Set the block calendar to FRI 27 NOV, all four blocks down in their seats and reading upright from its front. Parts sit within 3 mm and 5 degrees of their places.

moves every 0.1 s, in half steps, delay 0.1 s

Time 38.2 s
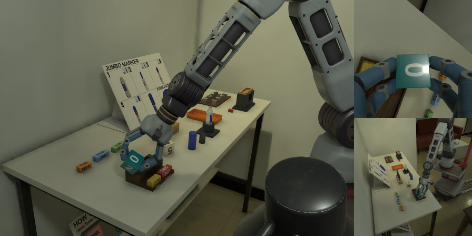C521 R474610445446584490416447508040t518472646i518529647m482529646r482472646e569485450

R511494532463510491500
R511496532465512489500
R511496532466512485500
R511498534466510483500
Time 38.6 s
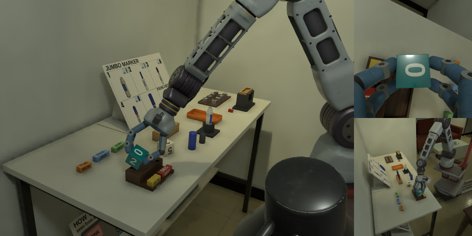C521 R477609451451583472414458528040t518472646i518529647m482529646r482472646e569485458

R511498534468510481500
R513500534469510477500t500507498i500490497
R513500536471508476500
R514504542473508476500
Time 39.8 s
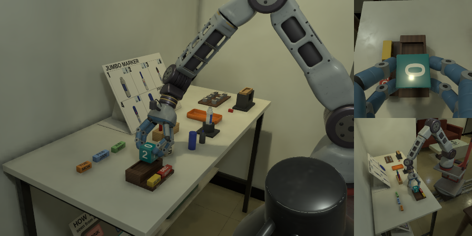C521 R484613467470580447413500549040t518472646i518528646m482528646r482472646e562493476

R500512498502500498500t500508498i500488497m500489498r500511497
R500514498502500498500
R500512500
R500510500
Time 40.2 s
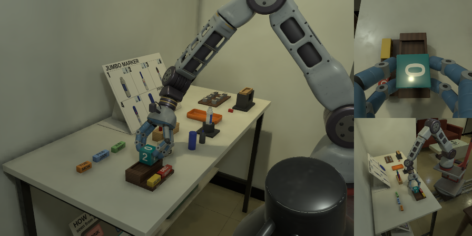C521 R484615467471580448413500549040t518472646i518528646m482529646r482472646e561494476

R500508502
R500506502
R500506502
R500504502
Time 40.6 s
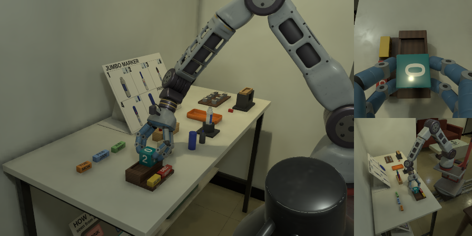C521 R484617467471581448413500549040t518472646i518528646m482529646r482472646e560495477

R502504502
hold
hold
R500500500
hold
hold
hold
R500500500
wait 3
Ri500489498m500490498
Rt500503499i500495499m500495499r500505499
Rt500499500i500499500m500499500r500500501
Ri500501500m500501500r500499500
hold
Rt500499500i500501500m500501500r500499499
Ri500501500m500502500r500499500
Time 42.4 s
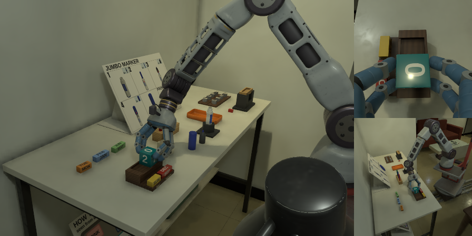C521 R484617467471581448413500549045t518470646i518530646m482531647r482470646e560495477

Rt500494500i500506500m500505500r500494500
Rm500505500r500495500
Ri500504500
hold
R505492507
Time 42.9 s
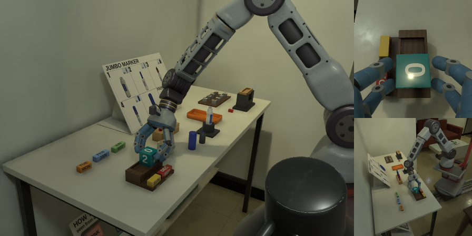C521 R484617467471581449413500549054t518465646i518535646m482535647r482465647e560495477

R510478518
R514470528505502497500
R517470537509506491500
R519478539516508486500
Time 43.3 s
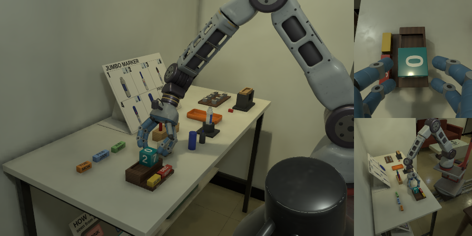C521 R486612473472583452414501551055t518465646i518535646m482535647r482465647e565491477

R516492541523510481500
R514502542527514480500
R514508542529514480500
R512510540529514478500
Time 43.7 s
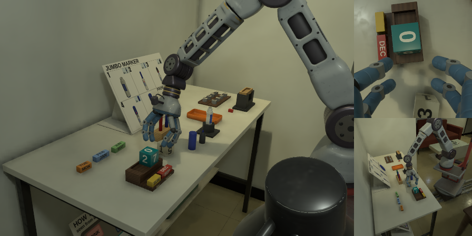C521 R490611481479592467418502558055t518465646i518535646m482535647r482465647e567489475

R512512540529514478500
R514514544529514478500
R514516544529514478500
R514516544525512481500
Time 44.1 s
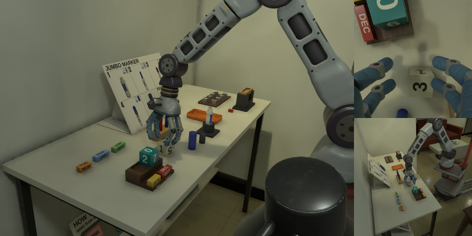C521 R493614491492599489425502566055t518465646i518535646m482535647r482465647e566489473

R512516542518508486500
R510512532509504493500
R504506513505502497500
R502502502
